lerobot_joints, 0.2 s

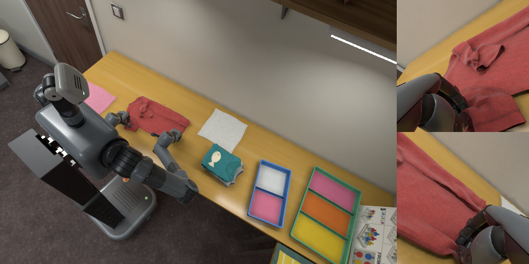R joints 22 55 -74 114 -3 -55 80, 449 -119 836, 0 1 -100, 98 17 0, 0, tips 17 44 119, 25 58 123, 6 58 123, -14 58 121. L joints 2 55 -72 125 -17 -86 113, 334 183 836, 0 0 -100, -85 -53 0, 0, tips 17 -48 118, 25 -59 123, 6 -59 122, -14 -60 121. Torso joints 767. Base. Camera -64 -559 2115, 45 24 -86, 63 -77 11
{"right_j1.pos": 22.0, "right_j2.pos": 54.6, "right_j3.pos": -73.6, "right_j4.pos": 114.1, "right_j5.pos": -2.5, "right_j6.pos": -54.6, "right_j7.pos": 79.8, "right_grip.pos": 0, "right_thumb_x.pos": 16.7, "right_thumb_y.pos": 44.2, "right_thumb_z.pos": 119.3, "right_index_x.pos": 24.5, "right_index_y.pos": 58.0, "right_index_z.pos": 122.9, "right_middle_x.pos": 5.6, "right_middle_y.pos": 57.7, "right_middle_z.pos": 122.8, "right_ring_x.pos": -13.5, "right_ring_y.pos": 57.9, "right_ring_z.pos": 121.1, "left_j1.pos": 2.4, "left_j2.pos": 54.9, "left_j3.pos": -71.6, "left_j4.pos": 125.5, "left_j5.pos": -17.5, "left_j6.pos": -86.0, "left_j7.pos": 112.9, "left_grip.pos": 0, "left_thumb_x.pos": 17.4, "left_thumb_y.pos": -47.7, "left_thumb_z.pos": 118.0, "left_index_x.pos": 24.7, "left_index_y.pos": -59.5, "left_index_z.pos": 123.3, "left_middle_x.pos": 5.6, "left_middle_y.pos": -58.7, "left_middle_z.pos": 122.4, "left_ring_x.pos": -13.7, "left_ring_y.pos": -59.7, "left_ring_z.pos": 121.0, "t1.pos": 766.5, "forward.pos": 0.0, "left.pos": 0.0, "turn_left.pos": 0.0}

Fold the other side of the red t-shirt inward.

{"right_j1.pos": 22.3, "right_j2.pos": 54.3, "right_j3.pos": -73.6, "right_j4.pos": 113.5, "right_j5.pos": -2.0, "right_j6.pos": -54.4, "right_j7.pos": 79.6, "right_grip.pos": 0, "right_thumb_x.pos": 21.7, "right_thumb_y.pos": 68.2, "right_thumb_z.pos": 107.3, "right_index_x.pos": 23.6, "right_index_y.pos": 40.6, "right_index_z.pos": 115.9, "right_middle_x.pos": 5.6, "right_middle_y.pos": 48.7, "right_middle_z.pos": 119.8, "right_ring_x.pos": -13.6, "right_ring_y.pos": 54.8, "right_ring_z.pos": 121.1, "left_j1.pos": 2.7, "left_j2.pos": 55.0, "left_j3.pos": -71.2, "left_j4.pos": 125.0, "left_j5.pos": -16.8, "left_j6.pos": -85.6, "left_j7.pos": 112.7, "left_grip.pos": 0, "left_thumb_x.pos": 21.4, "left_thumb_y.pos": -66.9, "left_thumb_z.pos": 107.7, "left_index_x.pos": 22.7, "left_index_y.pos": -40.5, "left_index_z.pos": 115.3, "left_middle_x.pos": 5.6, "left_middle_y.pos": -52.3, "left_middle_z.pos": 120.0, "left_ring_x.pos": -13.8, "left_ring_y.pos": -56.7, "left_ring_z.pos": 121.0, "t1.pos": 766.2, "forward.pos": 0.1, "left.pos": 0.0, "turn_left.pos": 0.0}
